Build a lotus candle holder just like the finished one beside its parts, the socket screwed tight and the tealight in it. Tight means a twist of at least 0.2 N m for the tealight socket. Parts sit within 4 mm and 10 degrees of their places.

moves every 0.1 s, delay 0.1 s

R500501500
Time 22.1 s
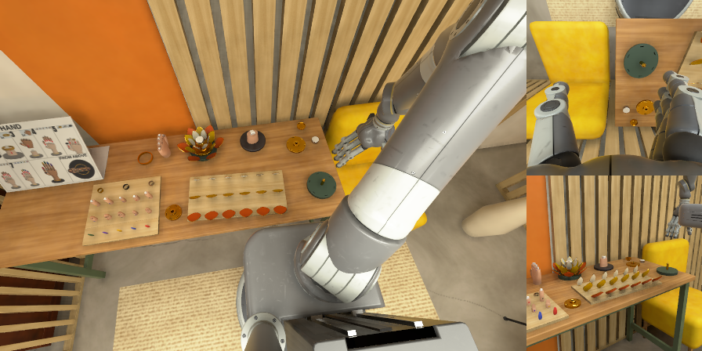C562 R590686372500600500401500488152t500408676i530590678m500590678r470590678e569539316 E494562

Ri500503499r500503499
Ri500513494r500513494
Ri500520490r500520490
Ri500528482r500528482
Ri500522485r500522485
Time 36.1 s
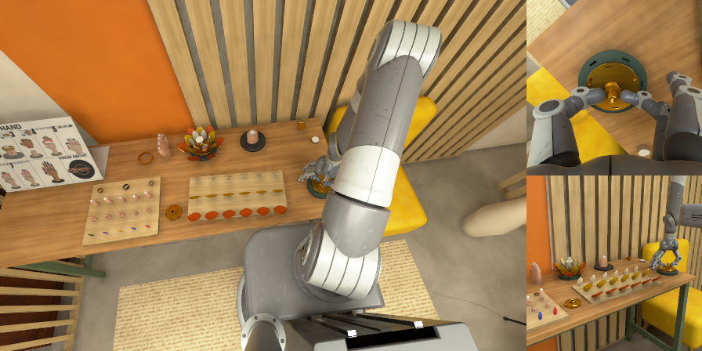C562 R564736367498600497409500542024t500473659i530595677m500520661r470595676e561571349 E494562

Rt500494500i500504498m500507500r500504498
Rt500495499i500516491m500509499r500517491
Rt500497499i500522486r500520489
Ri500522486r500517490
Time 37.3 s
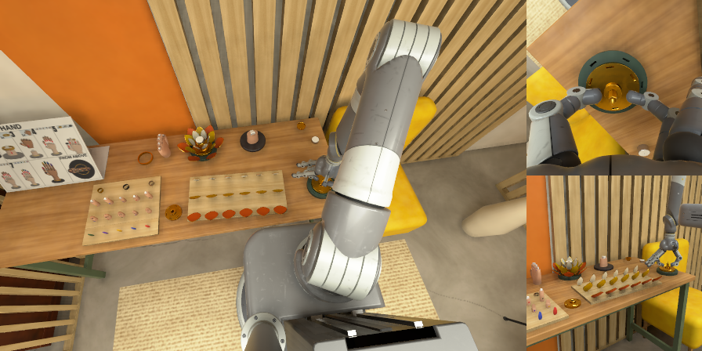C563 R564734367498600497409500542038t500468658i530625657m500530660r470625657e561569348 E494562

R500474500
R499474500
R495476503499499500500
R488479506499498501500
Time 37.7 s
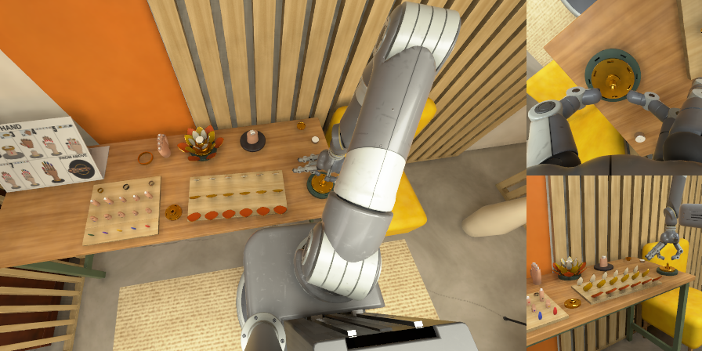C562 R563722368498600497409500541040t500467658i530625657m500531660r470624657e559559343 E494562

R471485511500496500500e475485495
R454492514500494500500e462491502
R443497513500492500500e457494504
R440499509501490500500
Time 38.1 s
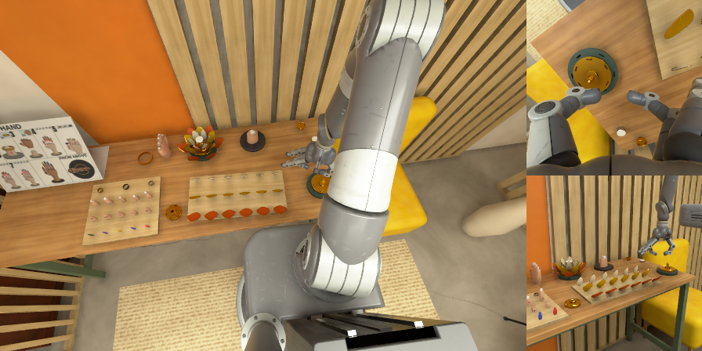C563 R545717373498600497406499533040t500467658i530625657m500531660r470624657e545556343 E494562

R439500504501489500500
R439500501501488500500
R439500499501486500500
R439500497501486500500
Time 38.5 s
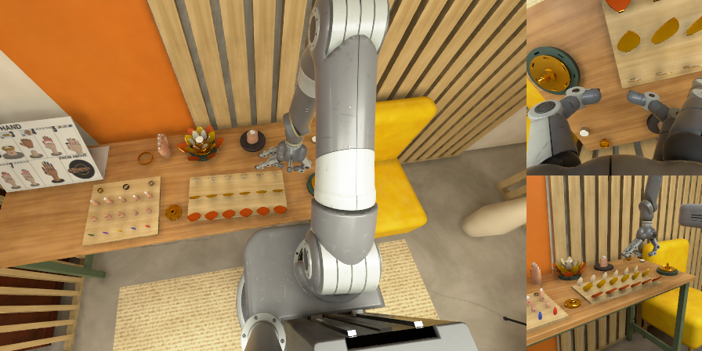C562 R518717374499600498401499515040t500467658i530625657m500531660r470624657e526555343 E494562

R439501495500485500500
R439501493500484501500
R439501492501483501500
R440501490501483500500
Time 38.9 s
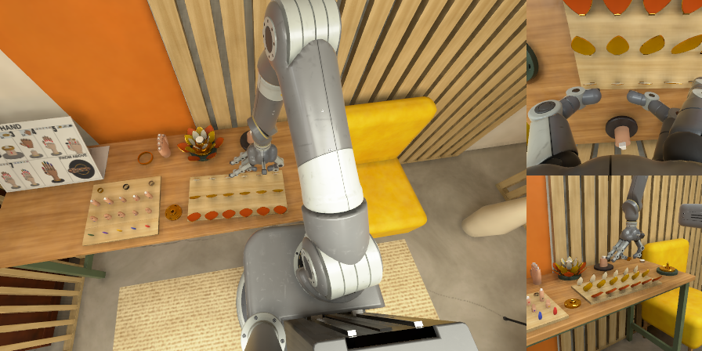C562 R491716371499600498401499490040t500467658i530625657m500531660r470624657e509557340 E494562

R440502488501482500500
R440502487500480500500
R441501486500479501500e469504486
R442502485501479501500e469505485
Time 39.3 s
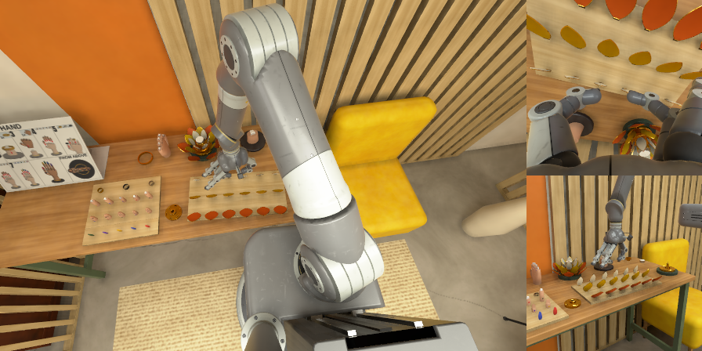C562 R464717365500600499408499461040t500467658i530625657m500531660r470624657e493560334 E494562

R442502483501478500500
R442502481501477500500
R442502479500476501500
R443502477500475501500
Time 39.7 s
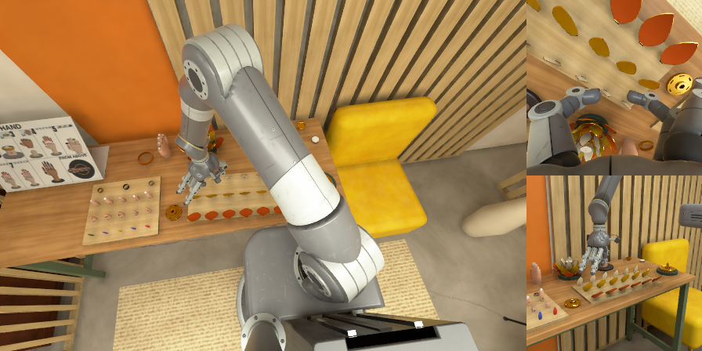C562 R438717356500600499428500431040t500467658i530625657m500531660r470624657e481564329 E494562

R445503475500474500500
R446503473501474500500
R448504470501474501500
R452506467500474501500
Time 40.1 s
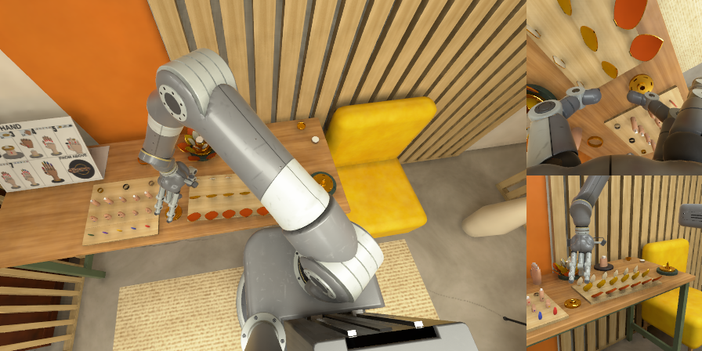C562 R414718344501600500461500408040t500467658i530625657m500531660r470624657e470571324 E494562

R463508470500478501500
R476509476500485501500
R488511486500492501500
R496512496
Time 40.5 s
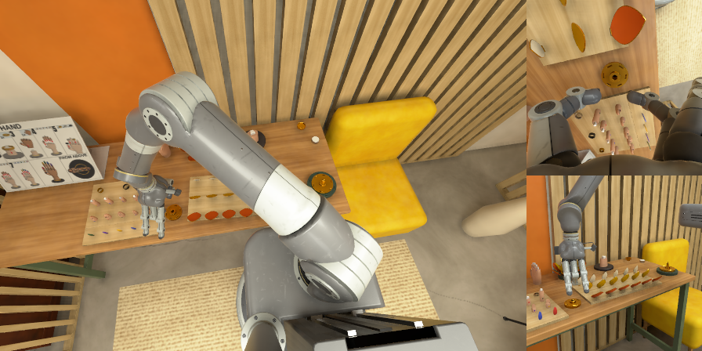C562 R402722333500600500486500401040t500467658i530625657m500531660r470624657e463577321 E494562

R500509500
hold
R501500500500500500500
hold
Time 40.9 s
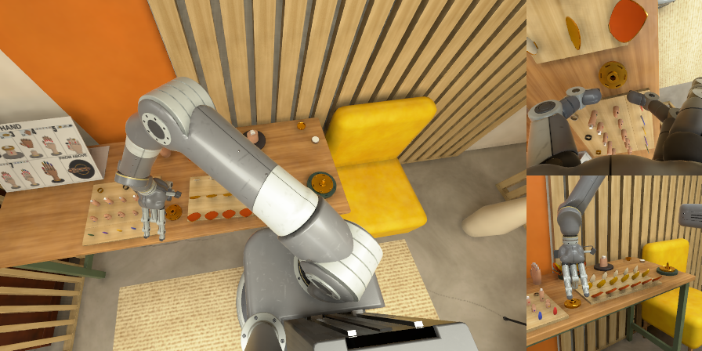C562 R402724333500600500486500401040t500467658i530625657m500531660r470624657e462579321 E494562

hold
R500514501
R500527501
R500534501e490521499
